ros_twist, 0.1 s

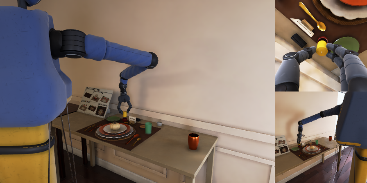R 802 -476 101, 14 -4 -99, -7 100 -5, 29, tips 0 -26 176, 15 25 178, -15 26 178. Base. Camera -981 -546 676, 98 -3 -21, -3 -100 0

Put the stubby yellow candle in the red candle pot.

twist: {linear: {x: 0.000, y: 0.000, z: 0.000}, angular: {x: 0.00, y: 0.00, z: 0.00}}
gripper: {position: 0.015}
thumb: {thumb_x: 0.000, thumb_y: 0.000, thumb_z: 0.000}
index: {index_x: 0.000, index_y: 0.000, index_z: 0.000}
middle: {middle_x: 0.000, middle_y: 0.000, middle_z: 0.000}
cmd_vel: {linear: {x: 0.000, y: 0.000}, angular: {z: 0.00}}
